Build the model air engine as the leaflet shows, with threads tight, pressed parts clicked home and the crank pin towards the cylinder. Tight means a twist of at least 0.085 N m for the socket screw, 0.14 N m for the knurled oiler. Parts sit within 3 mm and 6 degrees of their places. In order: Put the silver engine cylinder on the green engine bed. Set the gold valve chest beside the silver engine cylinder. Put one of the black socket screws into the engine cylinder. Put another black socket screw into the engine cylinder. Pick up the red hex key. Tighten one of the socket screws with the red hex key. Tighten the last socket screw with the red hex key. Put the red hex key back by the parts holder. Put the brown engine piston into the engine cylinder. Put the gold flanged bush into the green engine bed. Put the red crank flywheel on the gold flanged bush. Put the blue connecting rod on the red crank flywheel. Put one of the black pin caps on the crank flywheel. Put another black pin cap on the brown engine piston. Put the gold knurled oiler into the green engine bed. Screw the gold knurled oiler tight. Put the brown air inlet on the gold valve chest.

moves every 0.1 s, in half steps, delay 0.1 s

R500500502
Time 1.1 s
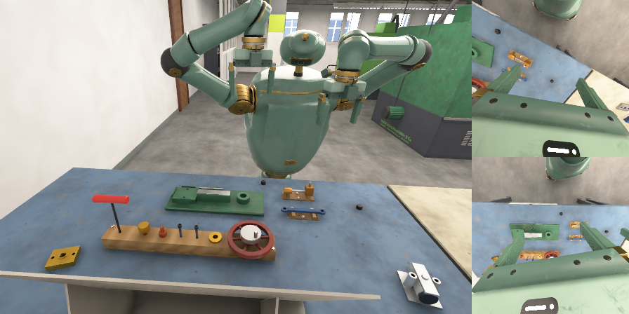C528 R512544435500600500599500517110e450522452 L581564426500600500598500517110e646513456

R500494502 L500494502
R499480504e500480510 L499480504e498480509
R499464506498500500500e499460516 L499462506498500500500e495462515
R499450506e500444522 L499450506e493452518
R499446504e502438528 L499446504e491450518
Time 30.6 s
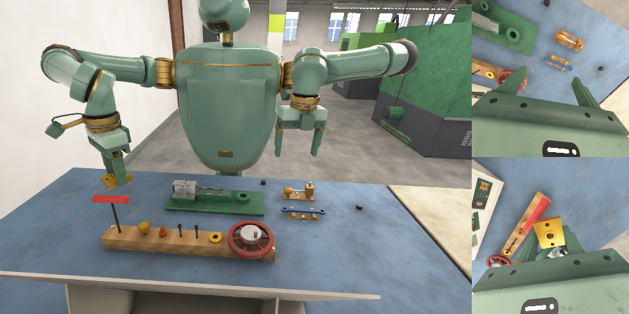C528 R431581369500600500424500565047e380521421 L544574388499600500600501510090e607514417

R572534568502458499500 L590514493
R572538568500456500500 L567512497
R569538567500456500500 L537506498
R569538567502458499500
R568536565502462499500
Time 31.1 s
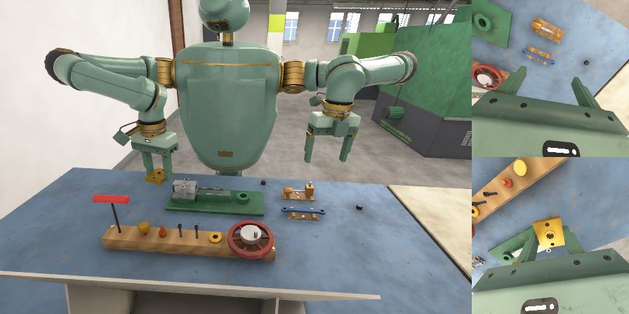C528 R450591386499600500405499531047e384523417 L561577387500600500600500509090e619521430

R565536558501464497500
R545534543501474497500
R523530525500486500500
R508520512500494500500 L499498503
R503508505
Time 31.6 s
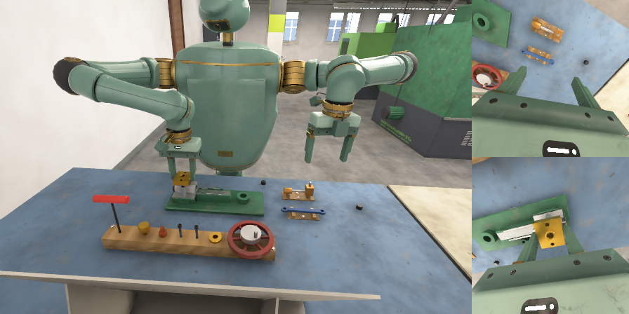C528 R461601397500600500400500509047e392528411 L561577387500600500600500510090e619521430

R500500504
R499498503500500500500
hold
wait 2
R501498502
R502498504
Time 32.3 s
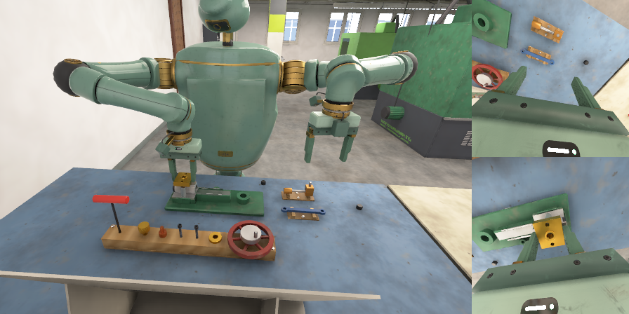C528 R461601398500600500400500508047e392529411 L561577387500600500600500510090e619521430

R501500506
R500504504
R502506504
R501504502
hold
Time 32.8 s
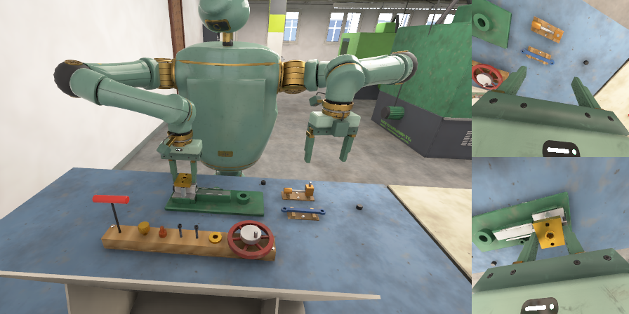C528 R462603399500600500400500508047e392530411 L561577387500600500600500510090e619521430

hold
hold
R501500502500500500520
hold
R500498500
hold
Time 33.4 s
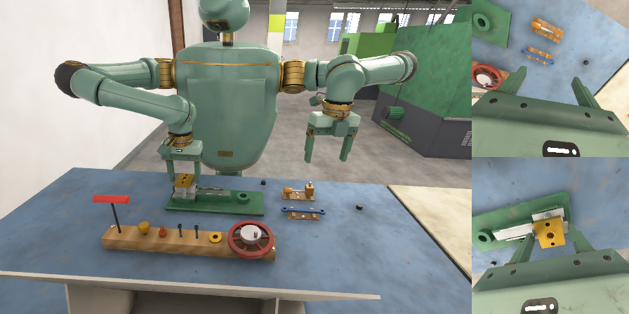C528 R462603399500600500400500508067e392530410 L561577387500600500600500510090e619521430

R500488500500498500500
R501468497500496500500
R506456484500486500494
R515462462500468500500
R523474436500446500486 L500500500
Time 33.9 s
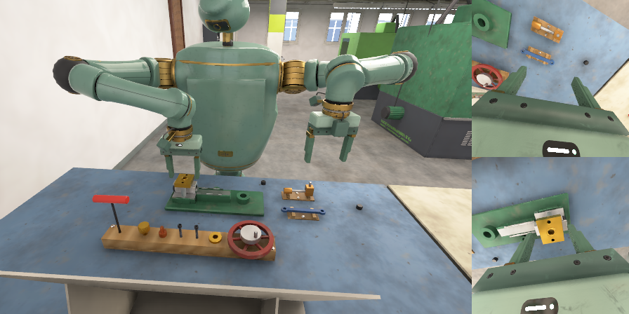C528 R462597397500600500400500503065e393527411 L561577387500600500600500510090e619521430

R530482415500426500500
R534490404500414500490
R537498401499408498500
R534504400499408498490
R531512397497410499500
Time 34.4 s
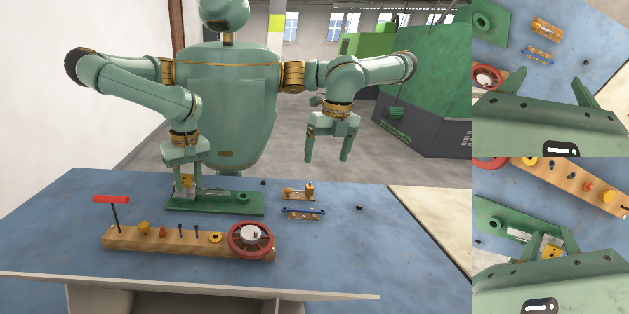C528 R470593375500600501419501441041e406522405 L561577387500600500600500510090e619521430

R528514405497420499495
R521514428497440499500
R515510453497460499500
R508504474497478499500
R504502489498490501500
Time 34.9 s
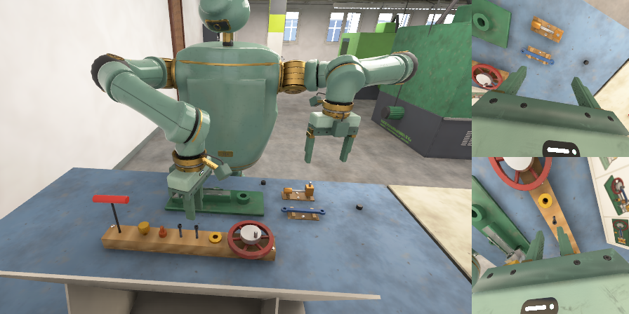C528 R476596354500600501469501405026e424525401 L561577387500600500600500510090e619521430

hold
hold
R498498501
hold
hold
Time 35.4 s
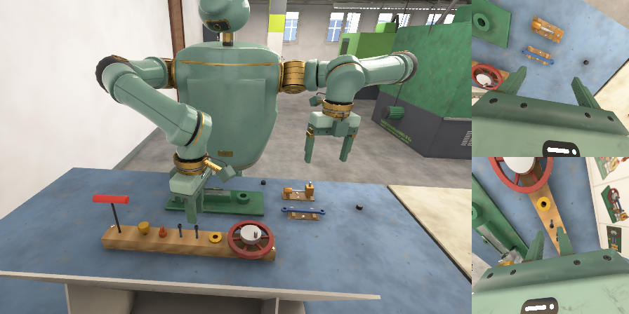C528 R477597353500600501474500403026e425526400 L561577387500600500600500510090e619521430

hold
R501516497
R500532496
R501538497
R500532500
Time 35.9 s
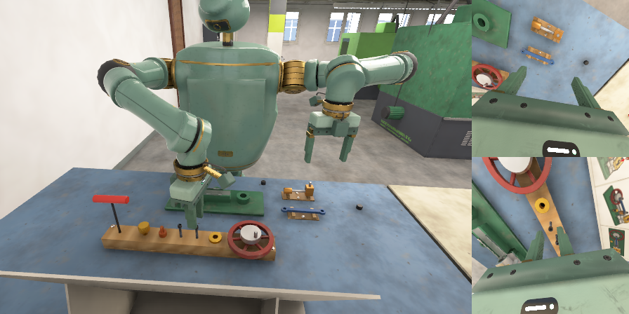C528 R477601352500600501474501404026e426528400 L561577387500600500600500510090e619521430

R501520502
hold
hold
R498498501500500500493
hold
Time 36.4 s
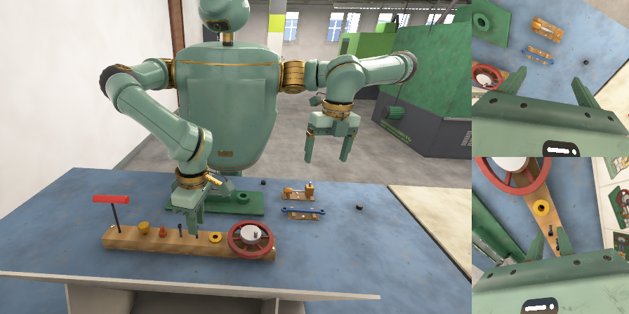C528 R477605352500600500474500404024e426531400 L561577387500600500600500510090e619521430

R500500500
R502500499500500500480
hold
hold
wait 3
R500472500
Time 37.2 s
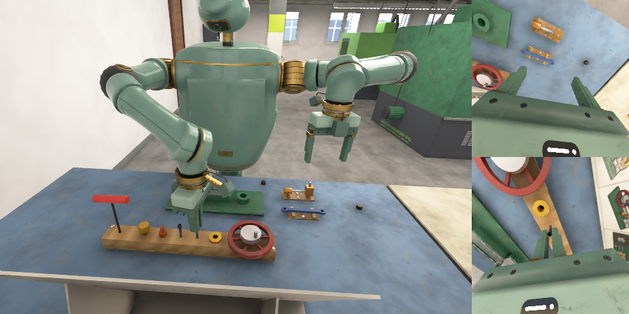C528 R477605352500600501474500404008e427531400 L561577387500600500600500510090e619521430

R500446500500498500500
R496434506499488498500
R491440518500472500500
R486454535500444500500
R480470551500420500500
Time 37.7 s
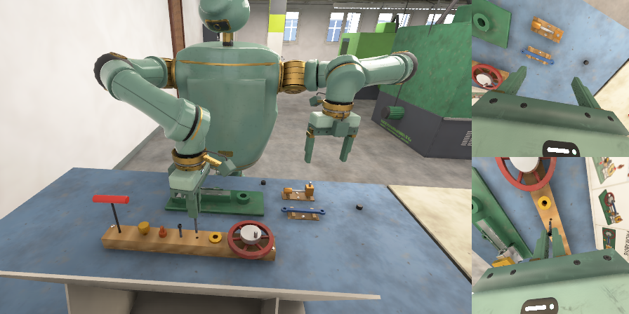C528 R476593353500600500483500401008e424523401 L561577387500600500600500510090e619521430

R479480563503404501500
R481482567503396501500
R482482564503392501500
R481482562500392500500
R477482564500394500500
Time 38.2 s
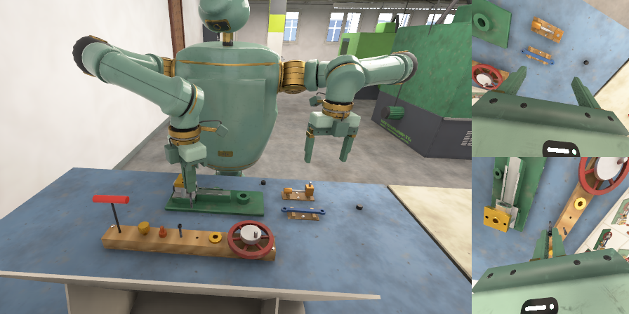C528 R471587368500600500564500423008e411515405 L561577387500600500600500510090e619521430

R475482565503394501500
R476478567503392501500
R478476566501394502500
R479482559501402502500
R481494549503414501500
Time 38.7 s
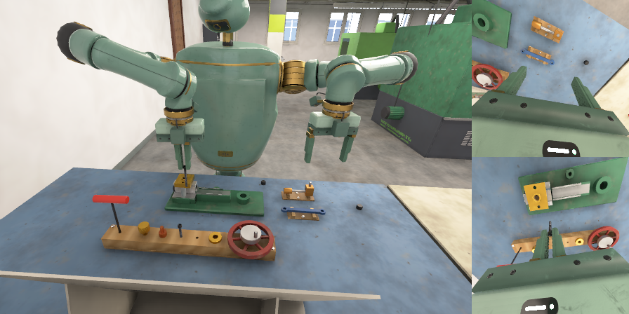C528 R465581384500600499600500510008e400508412 L561577387500600500600500510090e619521430

R489510532503442501500
R495520518500468500500
R497518508500486500500
R498510505500492500500
hold
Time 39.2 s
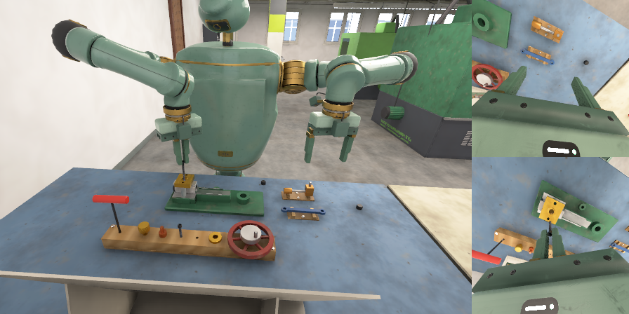C528 R463583392500600500584500554008e397507414 L561577387500600500600500510090e619521430

hold
R500500500
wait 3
R498500501
R495500503499500498500
R491500504
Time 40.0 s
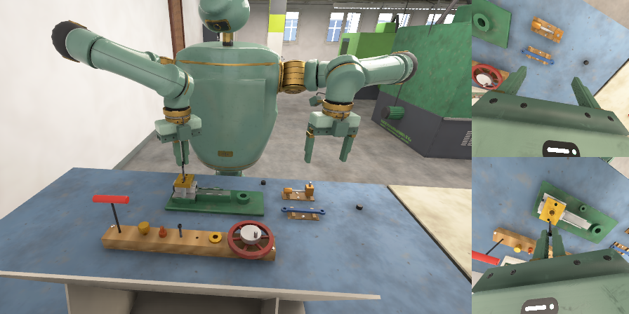C528 R462584392500600500583500555008e397508414 L561577387500600500600500510090e619521430

R493504503
R497508499
R500510500
R500510500
R499510503
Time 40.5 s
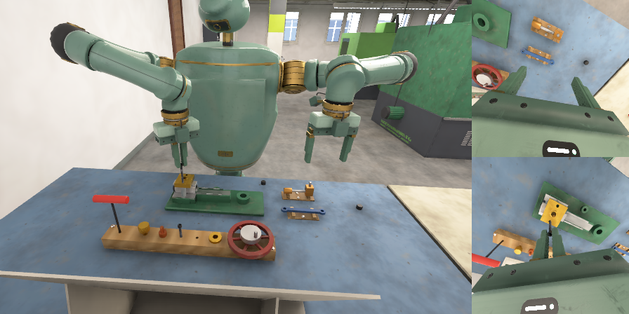C528 R461586392500600499583500555008e395509414 L561577387500600500600500510090e619521430

R500510500
R500512500
R500512500
R499508503
R499504503
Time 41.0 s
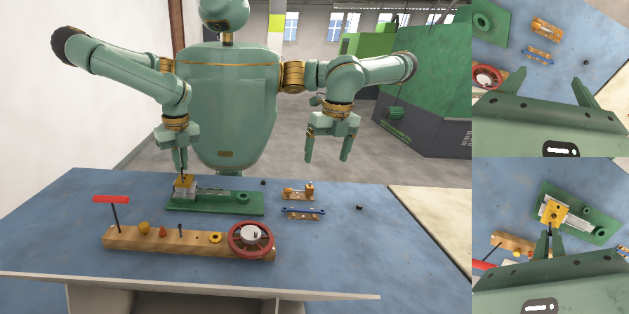C528 R461589392501600499583500555008e395510413 L561577387500600500600500510090e619521430

hold
hold
R500512500
R500524500
R500530500
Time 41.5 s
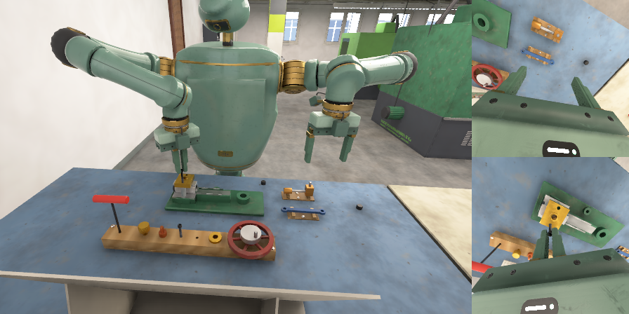C528 R461591392500600500583500555008e395511413 L561577387500600500600500510090e619521430

R501530497
R500530500
R501528502499508498500
R501518502499548498500
R501506502499590498500
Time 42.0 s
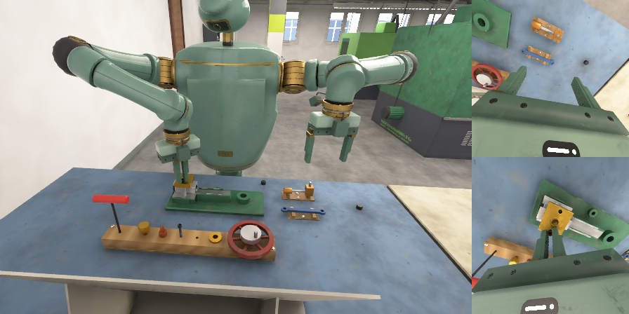C528 R461599392501600499587500550009e396516411 L561577387500600500600500510090e619521430

R501504502502612499500
R501504502502618499500
R502504504502618499500
R502504504499618498500
R502504504499618498500
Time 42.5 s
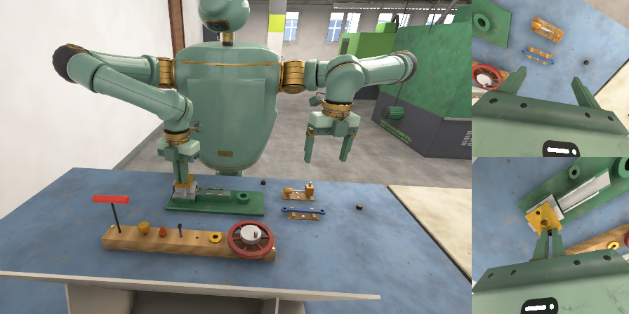C528 R460599392500600499588500453008e395521410 L561577387500600500600500510090e619521430

R502504504501618497500
R502504504501618497500
R504504503502618499500
R503502501500618500500
R503502501499618498500
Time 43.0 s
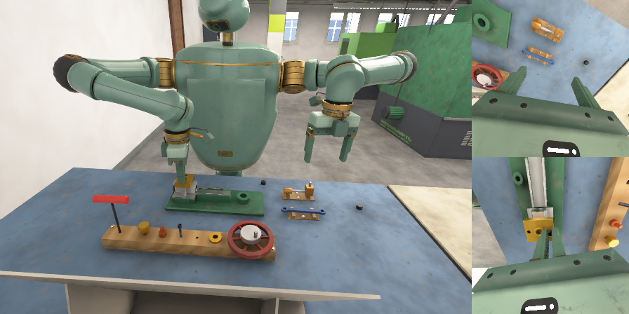C528 R460599393499600500500500400008e393526410 L561577387500600500600500510090e619521430

R503502501499618498500
R503502501499618498500
R503502501500620500500
R501502502500620500500
R500502500499618498500
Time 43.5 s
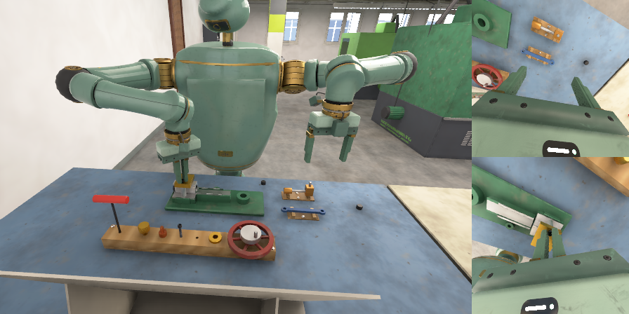C528 R461599393499600501412499453008e392533410 L561577387500600500600500510090e619521430

R502502499499618498500
R502502499500618500500
R500502500500618500500
R500504500500618500500
R500504500500618500500
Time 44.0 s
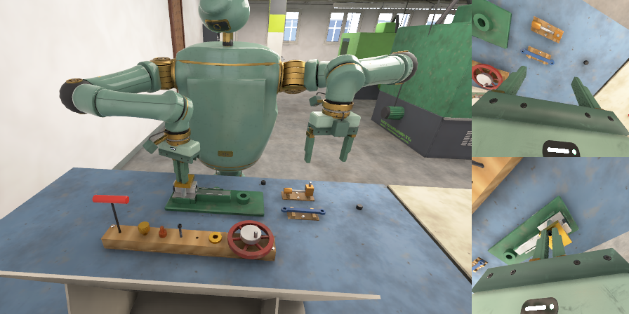C528 R461599393500600501416500554008e391542411 L561577387500600500600500510090e619521430

R500504500500618500500
R500504500500618500500
R500504500500618500500
R500502500501614497500
R500502500501590497500
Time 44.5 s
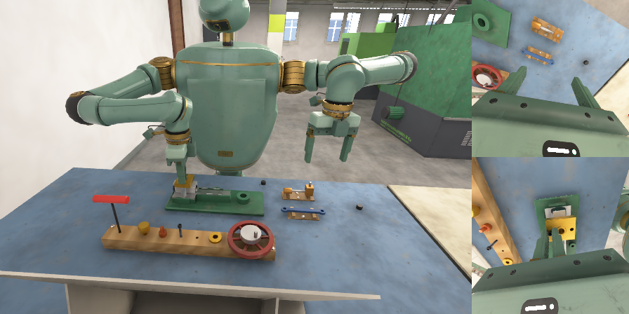C528 R461599392501600500507500600008e392550413 L561577387500600500600500510090e619521430

R501502502500562500500
R501502502500532500500
R499502503502512499516
hold
R500502500500500500500
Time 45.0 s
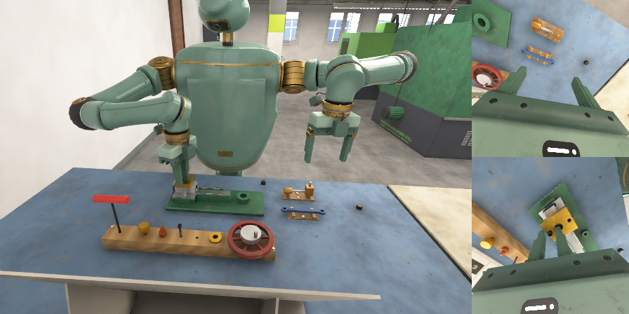C528 R461599392501600500545499589024e392555414 L561577387500600500600500510090e619521430

hold
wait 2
R500478500500496500500
R500458496500488500500
R502460486500464500500
R503476474498436501500
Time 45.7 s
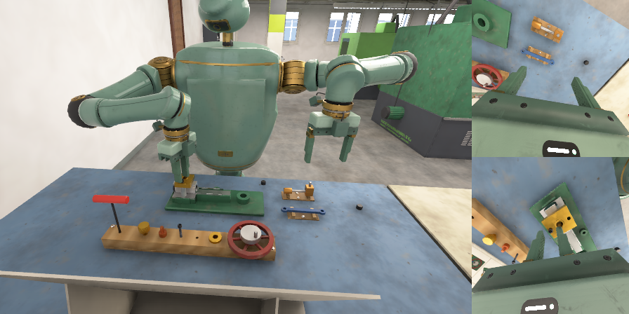C528 R461595392501600500541499591024e392552413 L561577387500600500600500510090e619521430

R504490463497414499500
R505496455497398499500
R506498453498392501500
R507498455498390501504
R508500456500390500500
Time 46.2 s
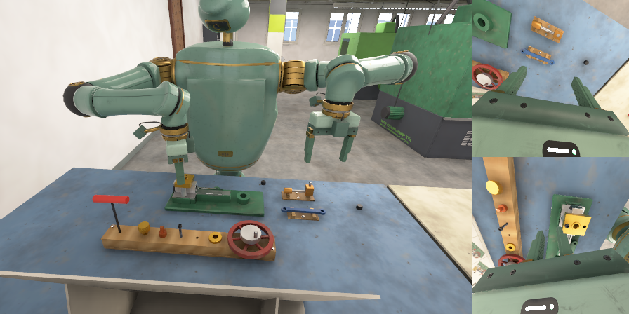C528 R463592382501600500464500593024e395542409 L561577387500600500600500510090e619521430

R508502456499390498500
R507502455497390499497
R506504453497390499500
R507504455497390499500
R505504455497390499500
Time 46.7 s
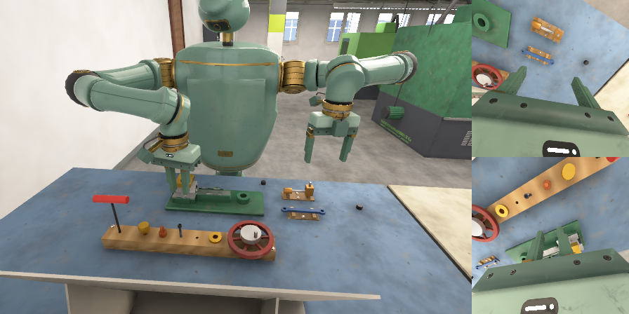C528 R465593370501600501402501520025e402535406 L561577387500600500600500510090e619521430

R508506456498390501500
R508506456498390501500
R508506456498392501504
R505506455499396498500
R505506464499416498500
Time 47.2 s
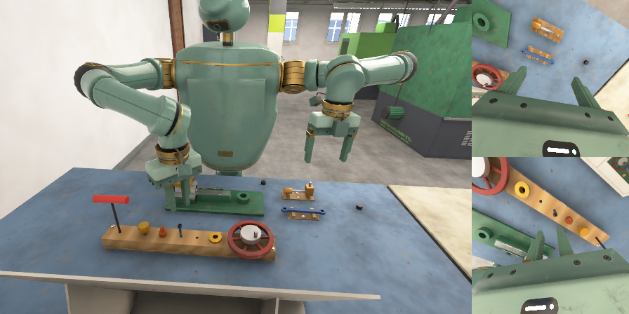C528 R467595358500600501431500428027e410530403 L561577387500600500600500510090e619521430

R504504476497440499497
R501502488498466501500
R498502496498484501500
hold
hold
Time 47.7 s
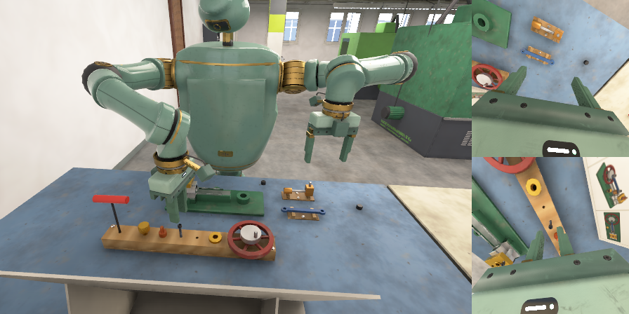C528 R467596353500600500473500404026e415530401 L561577387500600500600500510090e619521430

R498500501500500500500
hold
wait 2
R501516502
R502534499
R500540500
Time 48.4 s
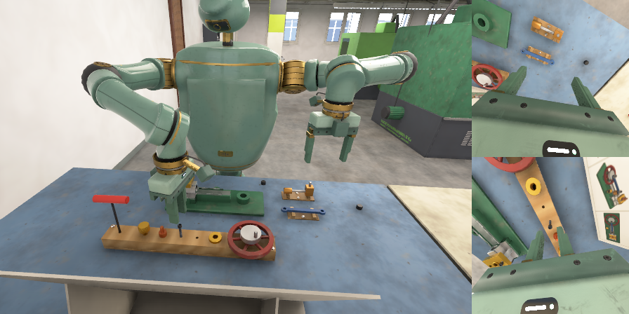C528 R467598353500600500473500404026e415530401 L561577387500600500600500510090e619521430

R497534499
R498520501
hold
hold
R501498502500500500494
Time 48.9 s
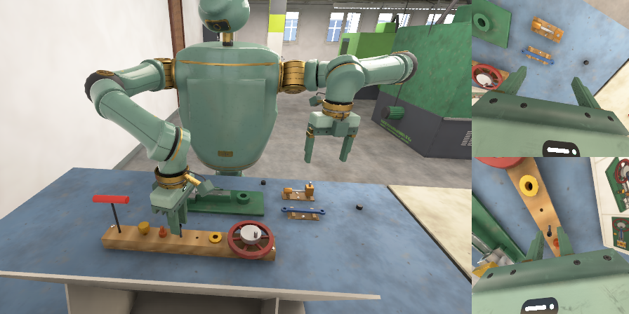C528 R467605352500600500473500404026e416535401 L561577387500600500600500510090e619521430

R499500503
hold
hold
R500500500500500500480
hold
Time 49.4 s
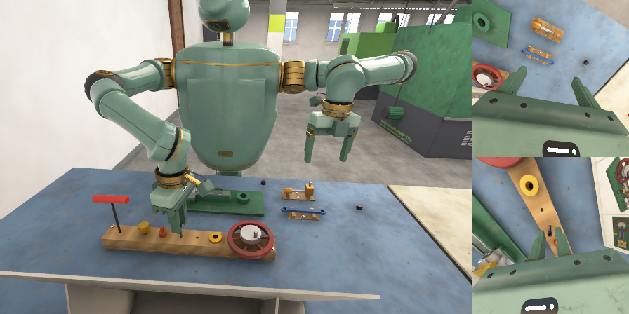C528 R467605352500600500473500404020e416535401 L561577387500600500600500510090e619521430

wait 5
R499500503
hold
hold
hold
R498474501
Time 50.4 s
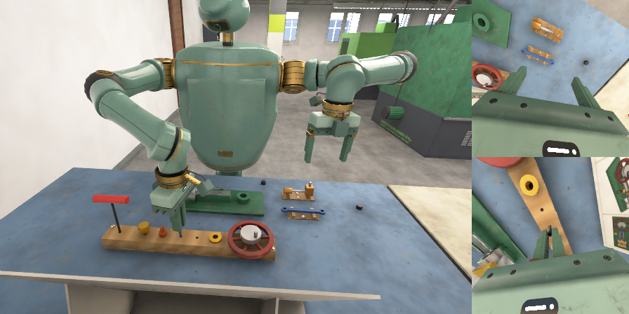C528 R467605352500600500473500404008e415535401 L561577387500600500600500510090e619521430

R497446504500498500500
R497432512500488500500
R498436523500472500500
R498448543500444500500
R496464562502418499500e460474514
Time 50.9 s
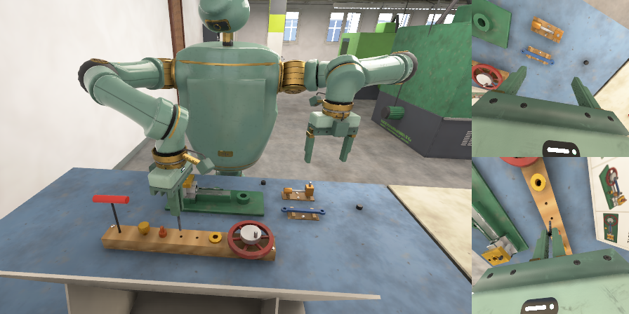C528 R466593355500600500483500401008e413527402 L561577387500600500600500510090e619521430

R493470574503402501500
R493470579503396501500
R496468580501394502500
R496468581503392501500
R497468579503392501500
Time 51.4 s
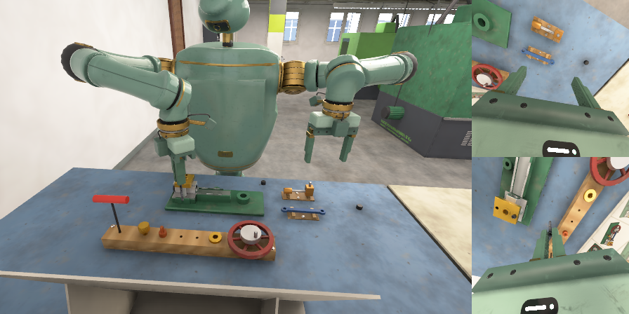C528 R465584373500600499564499423008e402518407 L561577387500600500600500510090e619521430

R496472575502392499500
R495482578502392499500
R496492580503394501500
R498502574501402502500
R500510564500416500500
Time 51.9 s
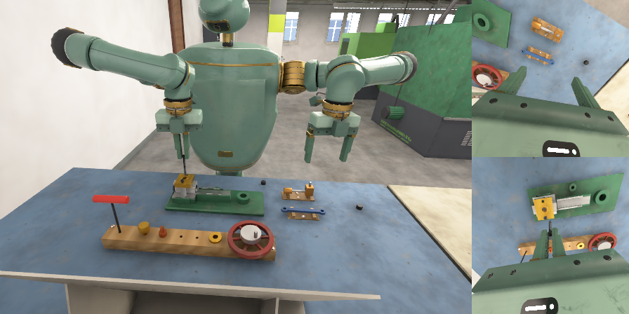C528 R464578393500600500599500510008e395511413 L561577387500600500600500510090e619521430

R499520545502442499500
R496528524502468499500
R496524511500486500500
R500512504500494500500
R501504502
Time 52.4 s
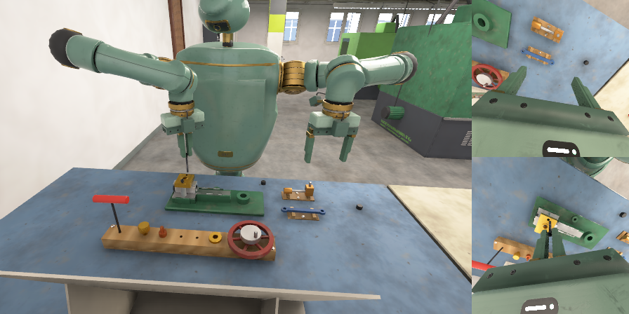C528 R463583403500600500584500554008e393512414 L561577387500600500600500510090e619521430

hold
hold
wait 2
R498500501
R494500501499498498500
R491502500498498496500
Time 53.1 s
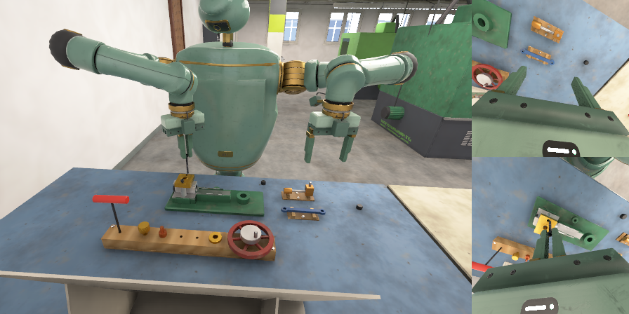C528 R463584403500600500584500555008e393512414 L561577387500600500600500510090e619521430

R491504500
R496508500
R500510500
R501512502
R501512502
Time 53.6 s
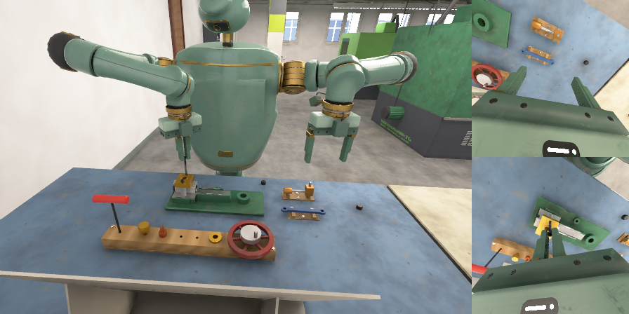C528 R462586403502600499583499555008e391514414 L561577387500600500600500510090e619521430

R500512500
R500510500
R500510500
R500510500
R500508500
